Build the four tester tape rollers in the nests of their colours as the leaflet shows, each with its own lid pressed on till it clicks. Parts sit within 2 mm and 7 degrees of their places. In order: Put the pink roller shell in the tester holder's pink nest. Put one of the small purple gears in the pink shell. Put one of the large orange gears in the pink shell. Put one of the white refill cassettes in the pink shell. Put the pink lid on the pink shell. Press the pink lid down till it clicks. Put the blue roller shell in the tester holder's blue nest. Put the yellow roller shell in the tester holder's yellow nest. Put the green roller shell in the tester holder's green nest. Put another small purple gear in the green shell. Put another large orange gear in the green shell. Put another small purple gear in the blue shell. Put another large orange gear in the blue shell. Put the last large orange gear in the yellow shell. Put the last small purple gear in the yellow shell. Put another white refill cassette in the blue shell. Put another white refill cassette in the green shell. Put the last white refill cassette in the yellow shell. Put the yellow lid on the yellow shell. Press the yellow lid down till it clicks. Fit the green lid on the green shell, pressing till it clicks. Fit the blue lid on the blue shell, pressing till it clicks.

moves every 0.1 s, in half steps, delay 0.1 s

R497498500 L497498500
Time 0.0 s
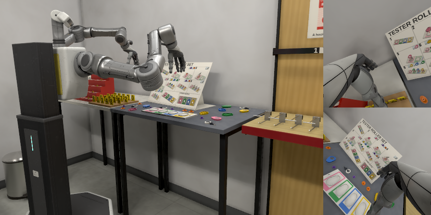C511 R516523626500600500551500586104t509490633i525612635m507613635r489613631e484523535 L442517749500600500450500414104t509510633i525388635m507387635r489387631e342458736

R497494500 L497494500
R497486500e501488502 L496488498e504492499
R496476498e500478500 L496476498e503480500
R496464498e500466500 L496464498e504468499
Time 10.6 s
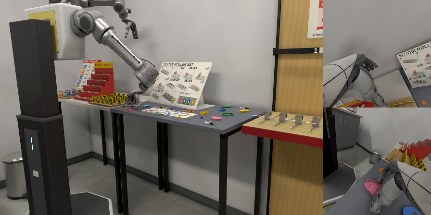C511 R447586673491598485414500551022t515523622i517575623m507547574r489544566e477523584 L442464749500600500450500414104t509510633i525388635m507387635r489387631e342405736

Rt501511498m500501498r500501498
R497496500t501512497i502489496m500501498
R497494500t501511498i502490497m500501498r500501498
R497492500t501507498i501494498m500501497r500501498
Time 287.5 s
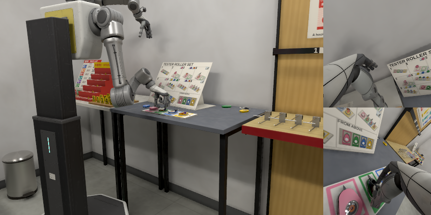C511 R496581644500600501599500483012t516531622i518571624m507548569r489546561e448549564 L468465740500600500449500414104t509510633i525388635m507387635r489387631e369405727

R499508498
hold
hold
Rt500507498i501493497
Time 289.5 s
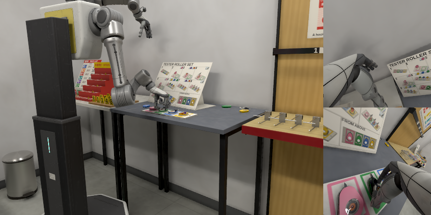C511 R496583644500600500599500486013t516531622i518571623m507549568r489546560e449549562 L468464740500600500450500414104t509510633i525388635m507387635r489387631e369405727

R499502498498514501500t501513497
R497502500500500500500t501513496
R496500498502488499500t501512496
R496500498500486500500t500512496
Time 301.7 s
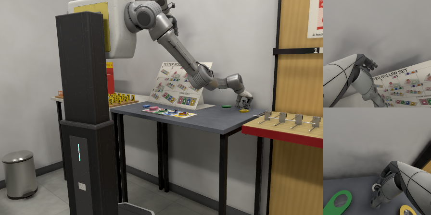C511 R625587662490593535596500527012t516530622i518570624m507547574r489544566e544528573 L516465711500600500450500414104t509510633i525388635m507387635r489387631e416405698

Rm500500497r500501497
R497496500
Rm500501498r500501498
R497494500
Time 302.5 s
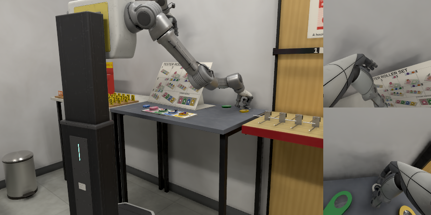C511 R625586662490593535596500527013t516530623i518570624m507548568r489546561e545528573 L516465711500600500450500414104t509510633i525388635m507387635r489387631e416405698

R496474498
R499474498e512490496
R499478498
R497484500
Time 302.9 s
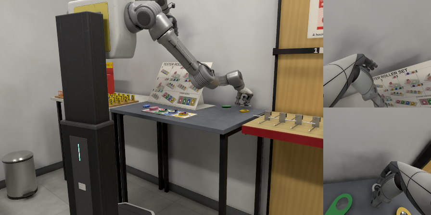C511 R625581662491593535596500527013t516530623i518570624m507548568r489546561e546527571 L516465711500600500450500414104t509510633i525388635m506387635r489387631e416405698

hold
R497494500
hold
hold
R497492500
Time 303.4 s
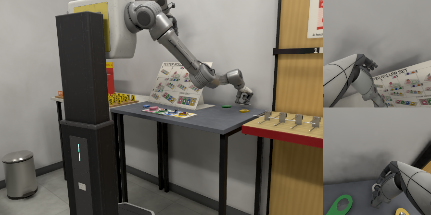C511 R625580662490593535596500527013t516530623i518570624m507548568r489546561e546527570 L516465711500600500450500414104t509510633i525388635m507387635r489387631e416405698

R493486497500498500500
R481480491500494500500
R467476485500488500500
R441474473500478500500t501507498
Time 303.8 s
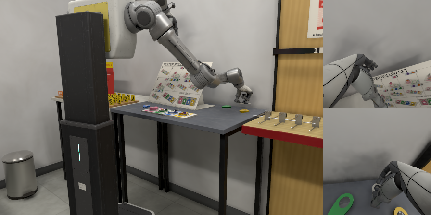C511 R623578661490593534596500529013t516530623i518570624m507548568r489546561e546527568 L516465711500600500450500414104t509510633i525388635m507387635r489387631e416405698

R420472464500468500500t501508497i501492497r500501499
R404476456500462500500t501509497i501491497
R393478451501456502500t501510497i501490496
R389482449500454503500t501511496i502489495m500501499
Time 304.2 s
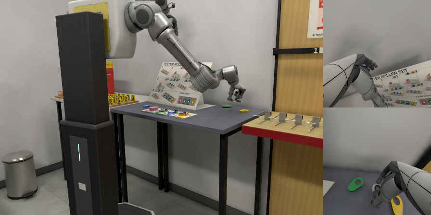C511 R607573654484594531587499549012t516531622i518570624m507548568r489547560e545529552 L516464711500600500450500414104t509510633i525388635m507387635r489387631e416405698

R388486450500452503500t501512496i502488495
R387492449500450503500t501512496
R387496446500448503500t501512497
R387498446500448503500t501512497
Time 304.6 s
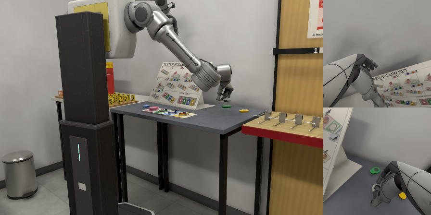C511 R584571643475594523566499575013t516531622i518570624m507549567r489547560e545525532 L516465711500600500450500414104t509510633i525388635m507387635r489387631e416405698

R385500447501448504500
R385502447501448504500
R385504447500448503500
R384506448500448503500t501512496
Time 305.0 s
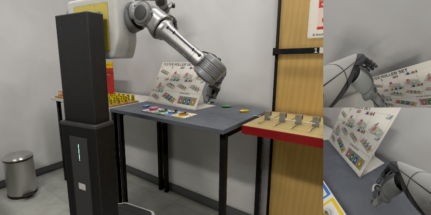C511 R561571631468594513535499594012t516531623i518570624m507549567r489547560e546517517 L516464711500600500450500414104t509510633i525388635m507387635r489387631e416405698

R384508448500448503500
R385510450500448503500
R390512454500452503500
R408516461500460503500
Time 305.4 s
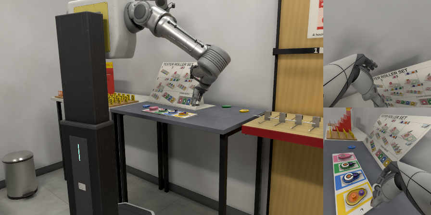C511 R538573621465594500500500600012t516531623i518570624m507549567r489547560e549508510 L516464711500600500450500414104t509510633i525388635m507387635r489387631e416405698

R429518470500470503500
R454520481500480503500
R476522490498490501500
R490518497498496501500t501509497i502491496
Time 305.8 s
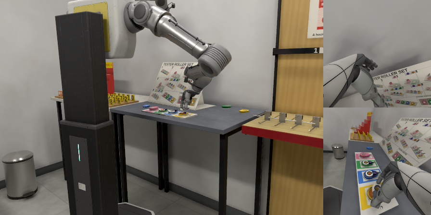C511 R525577615465593494481500598012t516531623i518570624m507549567r489547560e549507509 L516464711500600500450500414104t509510633i525388635m507387635r489387631e416405698

R496510498t501505498i501494498
R497504500m500500501
R497500500
hold
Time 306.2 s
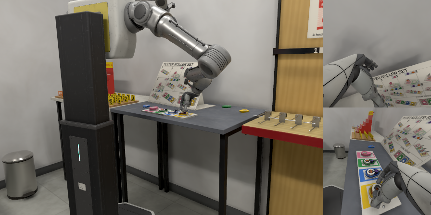C511 R525580615464593493480500598013t516531622i518570624m507549568r489547560e549508510 L516465711500600500450500414104t509510633i525388635m507387635r489387631e416405698

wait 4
R499500498
hold
hold
hold
R497498500500498500500
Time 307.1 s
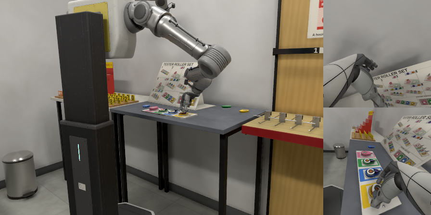C511 R525580615464593493480500598013t516531622i518570624m507549568r489547560e549508510 L516465711500600500450500414104t509510633i525388635m507387635r489387631e416405698

R496500498502496499500
R496504498
R496506498
R497508500
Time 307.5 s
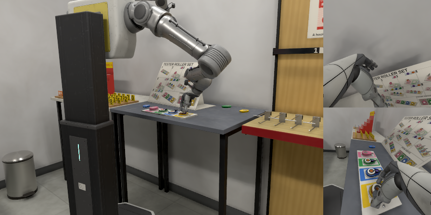C511 R525581614465593493478500598013t516531622i518570624m507549568r489547560e549508510 L516465711500600500450500414104t509510633i525388635m507387635r489387631e416405698

R497506500
hold
hold
hold
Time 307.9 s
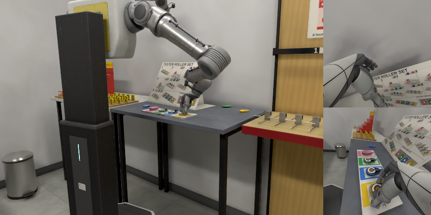C511 R525582614465593493478500598013t516531622i518570624m507549568r489547560e549509510 L516465711500600500450500414104t509510633i525388635m507387635r489387631e416405698

hold
R497502500
R497506500
hold
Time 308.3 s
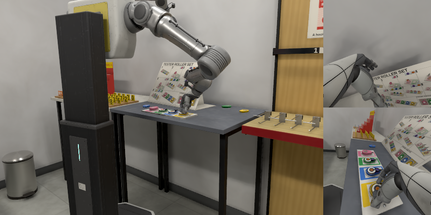C511 R525582615465593493478499598013t516530622i518570624m507549568r489547560e549509511 L516464711500600500450500414104t509510633i525388635m507387635r489387631e416405698

Rt501507498i501493497
Rt501509498i501492497
Rt501510498i501491497
R497504500498498501500t501512497i501490496
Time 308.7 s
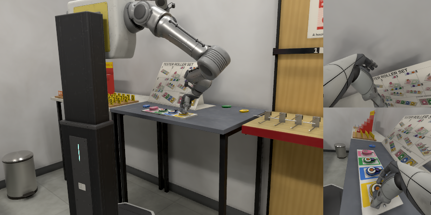C511 R525582615465593493478499598013t516530622i518570624m507549568r489547560e549509511 L516465711500600500450500414104t509510633i525388635m507387635r489387631e416405698

R497504500498492501500t502513496i502489496m500500499
R499504498499486498500t502513496
R499504498499488498500t502514496
R498504497500498500500t501513496
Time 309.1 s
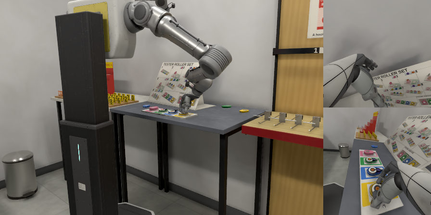C511 R525582615466593491472500596013t516530622i518570623m507549568r489547560e551508513 L516464711500600500450500414104t509510633i525388635m507387635r489387631e416405698

R498504497500514500500
R498504497500528500500
R498502497499524498500
R498502497499510498500
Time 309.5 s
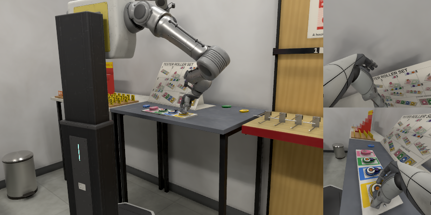C511 R525582615464593495483499599013t516530622i519570623m507549567r489547560e548509510 L516465711500600500450500414104t509510633i525388635m507387635r489387631e416405698

R499502498500494500500
R497502500500486500500
R497502500500488500500
hold
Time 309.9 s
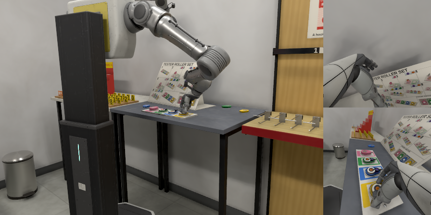C511 R525583615465593493479499598013t516530622i519570624m507549567r489547560e549509510 L516465711500600500450500414104t509510633i525388635m507387635r489387631e416405698

hold
hold
Rt501507498i501494498
Rt500499500i500499500
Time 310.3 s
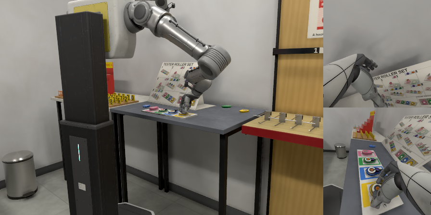C511 R525583615465593493478499598013t516530622i519570624m507549567r489547560e549508511 L516464711500600500450500414104t509510633i525388635m507387635r489387631e416405698

Ri500501500
Rt500499500
Rt500498500i500502500
Rt499496500i499504500m500499504r500499503
